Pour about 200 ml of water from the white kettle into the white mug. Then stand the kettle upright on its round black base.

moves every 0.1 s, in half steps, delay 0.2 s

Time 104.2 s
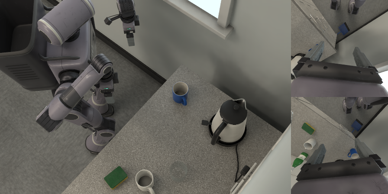C564 R433852428500600500492500600094e382826387 L452860502500600500492500600094e431827567

hold
R500494500 L500494500
R500480500e500482500 L500480500e500482500
R500464500e500464500 L500464500e500464500
R500454500e500454500 L500454500e500454500
R500456500e500456500 L500456500e500456500
R500466500e501462497 L500466500e501462502
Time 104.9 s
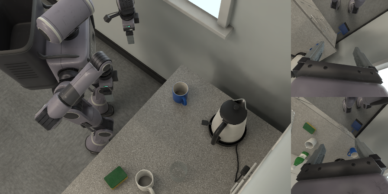C564 R433846428500600500492500600094e382822387 L452854502500600500492500600094e430824567

R500484500e501480497 L500484500e501478502
hold
hold
hold
hold
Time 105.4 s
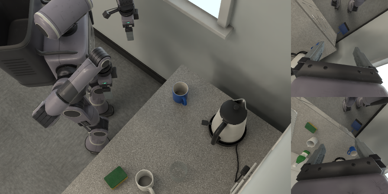C564 R434841428500600500492500600094e382815387 L452849502500600500492500600094e431816567

R494504499509504503500
R486508497520508508500
R478512496535512515500
R472512497543514521500
R466510499556514529500
R462506501566512537500
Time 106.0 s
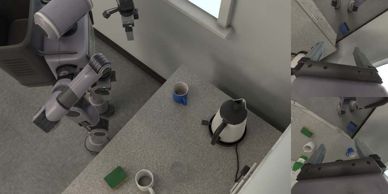C564 R431842428495599514498486599094e381821383 L452849502500600500492500600094e431816567

R468500503567508542500e522614451
R472496502565502545500e537622462
R478492500555494545500
R484490498546486543500
R488488493544480543500e575618507
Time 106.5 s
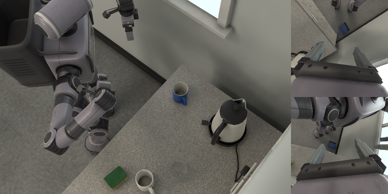C564 R422843428469569565520437575094e386849369 L452849502500600500492500600094e431816567

R493486486541468550500e547578509
R495486479538458552500e534548511
R499488481527458540500e564562527
R504494485516460528500e593598551
R509496484510462522500e597600567
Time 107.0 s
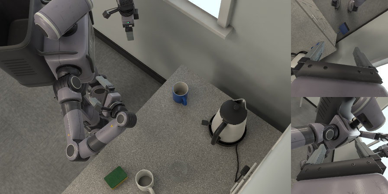C564 R419840425433520572536424554094e401873370 L452849502500600500492500600094e431816567

R509498484506464520495e588584576
R510500483504462517500e588576595
R514502481502458513500e587566607
R518504480501456512505e570548600
R521506481501454509490e561538604
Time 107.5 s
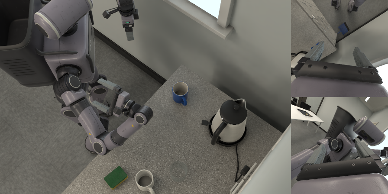C564 R421839421411497545532426559094e425896388 L452849502500600500492500600094e431816567

R524510479499450506495e561532625
R531516479497448499500e553522631
R539522476497444495489e542512629
R550530473495436489500e533502637 L500500500
R562540474495430482491e522496635
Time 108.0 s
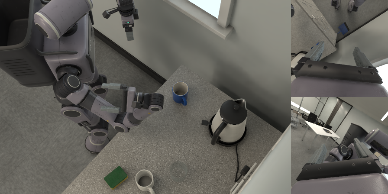C564 R428841415400491503508428569080e442906418 L452849502500600500492500600094e431816567

R579552478498426472500e511488633
R593564480501426466485e499486626
R611574485503426462500e491488600
R621576490505430458495e488494564
R625576492507434457500
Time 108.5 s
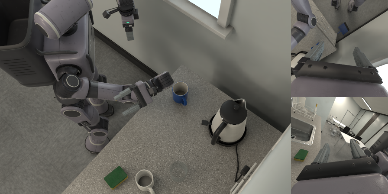C564 R446853409418509444453434559065e447904452 L452849502500600500492500600094e431816567

R627576491505438458495
R629572487504442459500
R630568484502446460500
R630562482501448458500
R632560481497448456500e483532482
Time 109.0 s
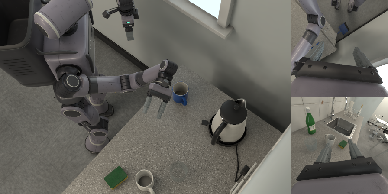C564 R479873406470534411410460515055e444905464 L452849502500600500492500600094e431816567

R634558479492448452500e481548455
R630556477491446451503e473556443
R622558477488442447500e461562442
R611556482486440447500e449562443
R588548494487442453500e446556449
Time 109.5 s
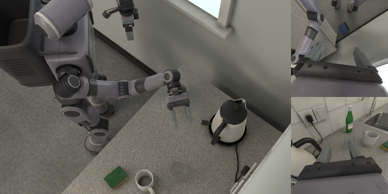C564 R513889402527531409404498471055e439913457 L452849502500600500492500600094e431816567

R564538502489448459496
R539524505491462472500
R522516504492474484500
R511506502494486492506
R503502501
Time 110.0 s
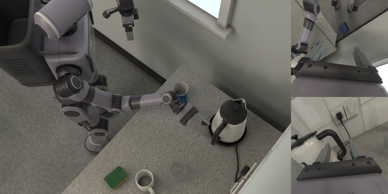C564 R534901401572504431432527431058e428926446 L452849502500600500492500600094e431816567

hold
hold
hold
hold
R509500492
R520500484
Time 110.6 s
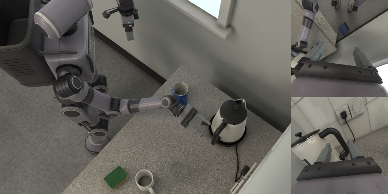C564 R535901401576500435438528427054e426927443 L452849502500600500492500600094e431816567

R534500472
R544500465
R546500464
R544502465
R539500469
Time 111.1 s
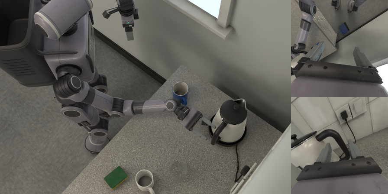C564 R542901396576500435438527427054e432923440 L452849502500600500492500600094e431816567

R534498472
R526498475
R521500481
hold
R503500498
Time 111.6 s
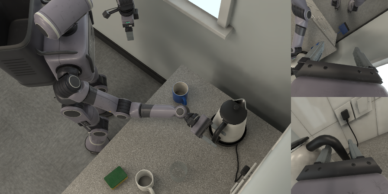C564 R551901388576500435438527427054e440915435 L452849502500600500492500600094e431816567

hold
R500500500500500500460
R500500500500500500460
R500500500500500500460
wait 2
R500500500500500500462
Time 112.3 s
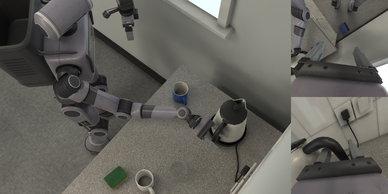C564 R553901386576500435438527427052e441913434 L452849502500600500492500600094e431816567

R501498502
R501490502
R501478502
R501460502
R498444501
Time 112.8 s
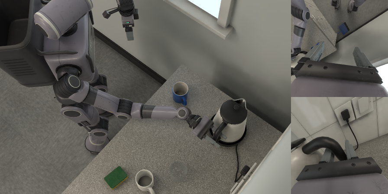C564 R553901386576500435437525426036e441913434 L452849502500600500492500600094e431816567

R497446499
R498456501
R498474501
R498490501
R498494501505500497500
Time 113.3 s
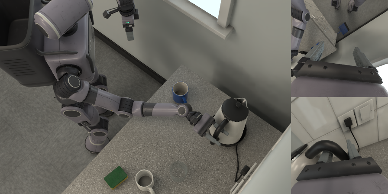C564 R553893386576500435437525427045e443911435 L453849502500600500492500600094e431816567

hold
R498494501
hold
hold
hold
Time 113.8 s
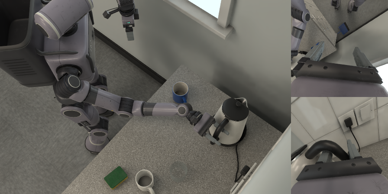C564 R553892387576500435437526427048e443911435 L453849502500600500492500600094e431816567

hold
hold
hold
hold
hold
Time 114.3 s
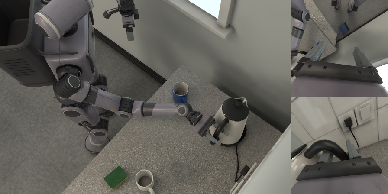C564 R553892386576500435437525426044e443911435 L453849502500600500492500600094e431816567

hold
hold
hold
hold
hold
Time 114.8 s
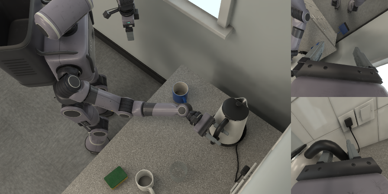C564 R553892387576500435437525426044e443911435 L453849502500600500492500600094e431816567

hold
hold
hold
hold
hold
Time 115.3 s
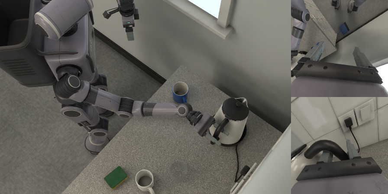C564 R553892387576500435437525426044e443911435 L453849502500600500492500600094e431816567

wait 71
R498486501
R498476501505500497500
R498458501502500499500
R498442501498500501500e513482494
R499430503493500504500
R499428503492500506500
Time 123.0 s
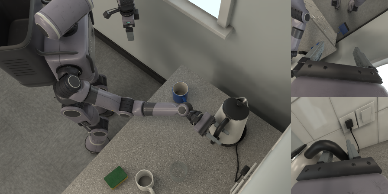C564 R553889387576500435436522426044e444910435 L453849502500600500492500600094e431816567

R501430504493500504500
R501434504495500503500
R498450504
R497466502
R497480502
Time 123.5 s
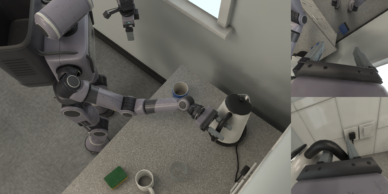C564 R554874387576500435435506424044e447904434 L453849502500600500492500600094e431816567

hold
R497490502505500497500
hold
hold
hold
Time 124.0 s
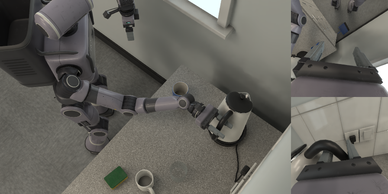C564 R554871387576500435435506424044e448903434 L453849502500600500492500600094e431816567

hold
hold
hold
hold
hold
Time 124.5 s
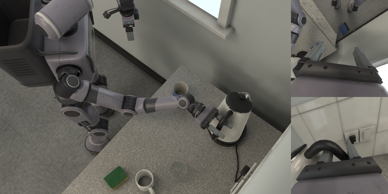C564 R554871387576500435435505424044e448903434 L453849502500600500492500600094e431816567

hold
hold
hold
hold
hold
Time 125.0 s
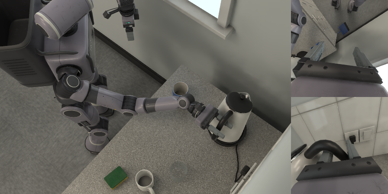C564 R554871387576500435435505424044e448903434 L453849502500600500492500600094e431816567

hold
hold
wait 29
R492486503
R483478504507502496500
R465474505507510496500
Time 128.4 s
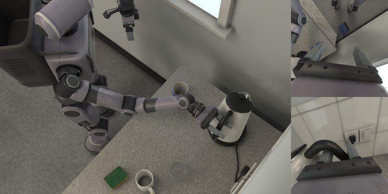C564 R554871387576500435435505424044e448903434 L453849502500600500492500600094e431816567

R447472507505520497500
R429474510500528500500e493516522
R418474507497532502500
R417478503495534506500
R419480502494534509500
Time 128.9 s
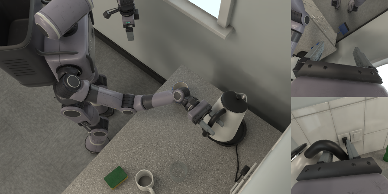C564 R542867389565500424424502435043e447906437 L453849502500600500492500600094e431816567

R421482501493534512500
R422484500495534513500
R423486497493534514500
R421486498494534516500e497504502
R420486496495534518500
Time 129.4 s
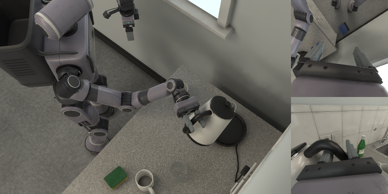C564 R522864389539501408409485461040e445909442 L453849502500600500492500600094e431816567

R418486497495534518500
R421486501496534519500
R422486500497532521500
R420488496499532520500
R421492493499532520500
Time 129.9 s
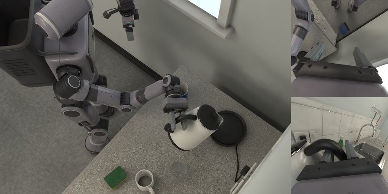C564 R502862388510500401407465490037e443911443 L453849502500600500492500600094e431816567

R423492494502532521500e495506489
R423490494502532521500
R423490494502530521500
R423492494505530521500
R425492493506530520500e495506511
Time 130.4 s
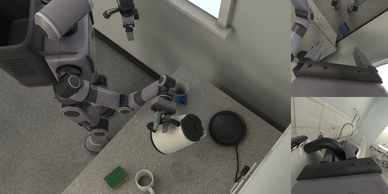C564 R483861386483500401418445514032e442913441 L453849502500600500492500600094e431816567

R427494492507528517500e493508514
R427496492507528517500
R427498489508528519500
R425500486510526518500
R422500485510526518500
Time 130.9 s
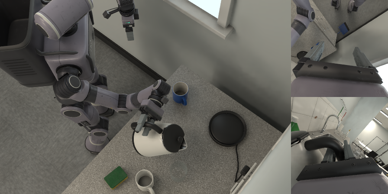C564 R463861384458500409436429529028e440915442 L453849502500600500492500600094e431816567

R419502485510526515500
R420506482510524515500
R418512479511522512500
R415518475511520512500e467526476
R428520476507516507500
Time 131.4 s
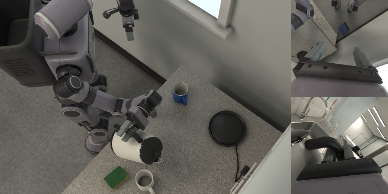C564 R443864379439499421457417534027e435920439 L453849502500600500492500600094e431816567

R445518479505510504500
R464512486
R480508492
R491502497
hold
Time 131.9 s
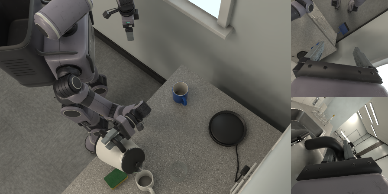C564 R427869373431499427465413534027e427926435 L453849502500600500492500600094e431816567

hold
hold
hold
hold
R499494503
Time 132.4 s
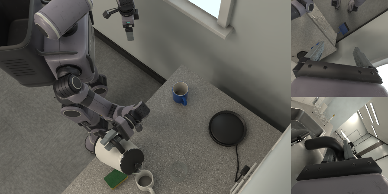C564 R427870373431500427465413534027e426927435 L452849502500600500492500600094e431816567

hold
hold
R499494503502500499500
hold
R501494502503500501500
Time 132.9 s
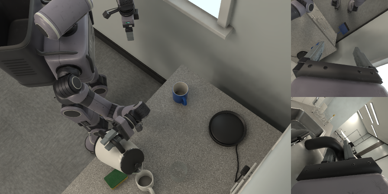C564 R427870373431500427465413534027e426927435 L452849502500600500492500600094e431816567

R505496494505500504500
R513498487508500509500
R516494484510500510500
R515488487511500509500
R514484488511500509500
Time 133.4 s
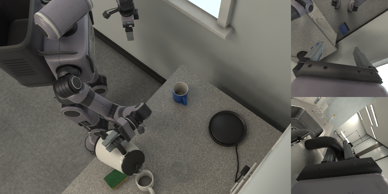C564 R429870371431500427469410530027e427926434 L452849502500600500492500600094e431816567

R514486488512500511500
R509488492
hold
R499494503501498502500
hold
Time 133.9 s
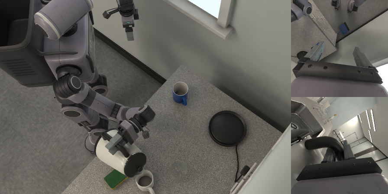C564 R432868368431500428475406523027e431923433 L453849502500600500492500600094e431816567

hold
hold
R502492499505502504500
R507488496507502507500
R507488493507500507500
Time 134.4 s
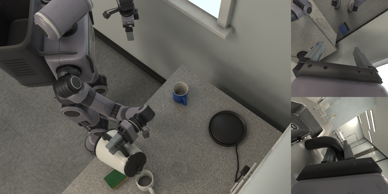C564 R432868368432500427476406523027e431923433 L453849502500600500492500600094e431816567

R507488493506498505500
R505492497505500504500
R503494501504500502500
R499494503
hold
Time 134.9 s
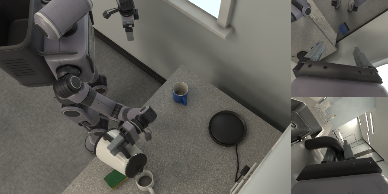C564 R434867366431500428480404519027e433921433 L452849502500600500492500600094e431816567

hold
R503492498505500504500
R507488493507500507500
R509486492508500509500
R508486494507500507500
